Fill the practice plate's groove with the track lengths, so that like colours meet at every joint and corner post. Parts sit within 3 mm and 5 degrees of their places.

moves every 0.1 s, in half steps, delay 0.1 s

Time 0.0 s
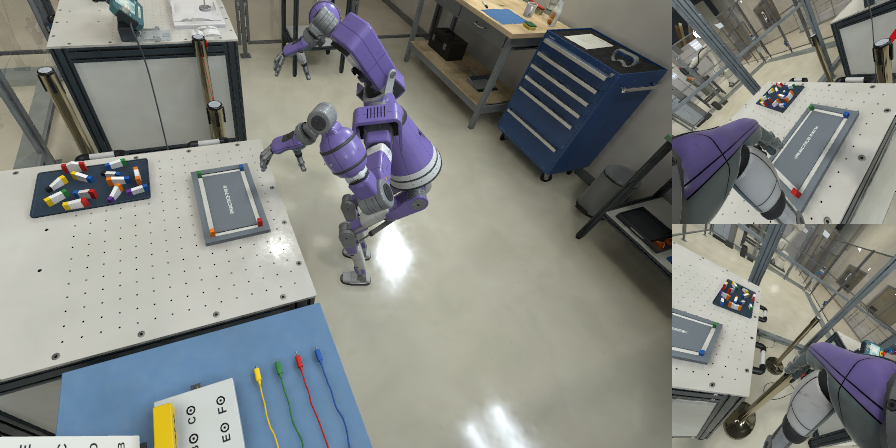C549 R480666576500600500400500508096t515488623i521606624m504606625r487607622e512642645 L482684467500600500600500492096t515512623i521394624m504394625r487393622e553690445

hold
R500494500e495502498 L500494500
R502478499e489496493 L502478499e498484501
R502460499501500502500e488486492 L502460499501500502500e496468501
R502448499e492476490 L500448500e496456501
R502450499e494472489 L500450500e498452501
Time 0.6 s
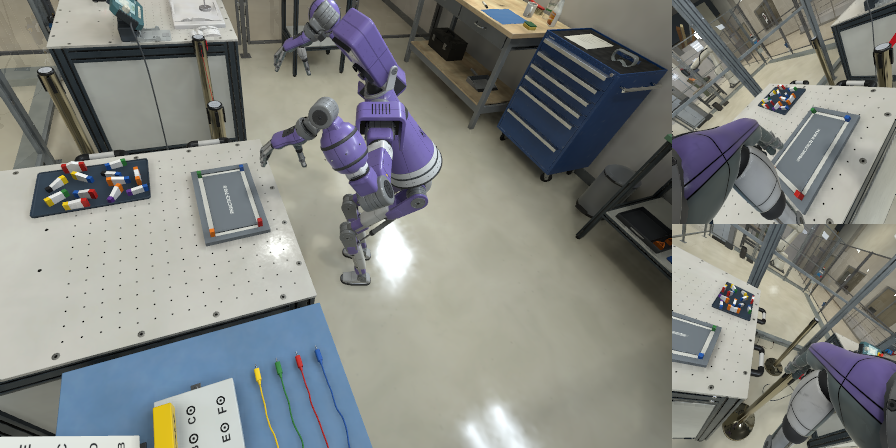C549 R481660575499600500400499508096t515488623i521606624m504606625r487607622e510641644 L482678467499600500600501492096t515512623i521394624m504394625r487393622e552686445

R500456500e495472493 L500456500e500454500
R498470501e496474500 L500470500e500466500
R496488501499500498500e494486500 L498486501499500498500e498482501
hold
hold
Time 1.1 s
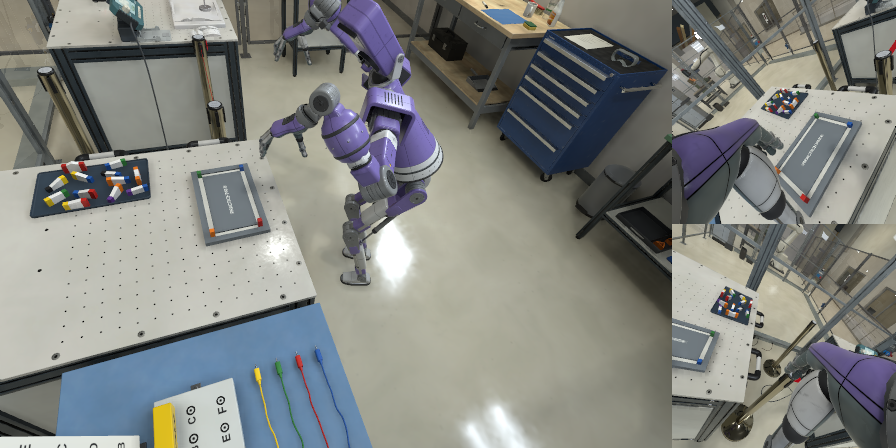C549 R481653576500600500400500508096t515488623i521606624m504606625r487607622e509634643 L482670467500600500600500492096t515512623i521394624m504394625r487393622e552677445

hold
hold
R500498500
Rr500499500
Ri501500500m501500500r500482501
Ri502500500r501452490
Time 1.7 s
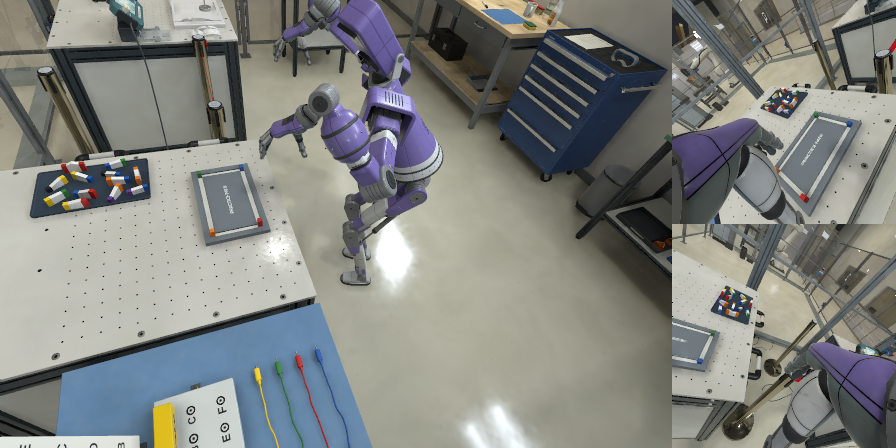C549 R480653576500600500400500508096t515488623i521606624m504606625r487606622e508635643 L482670467500600500600500492096t515512623i521394624m504394625r487393622e552677446

Rm502500500r502437461 L500500500
Ri502500500r502456449
Rr502482461
Rr501498480
Rr500500492
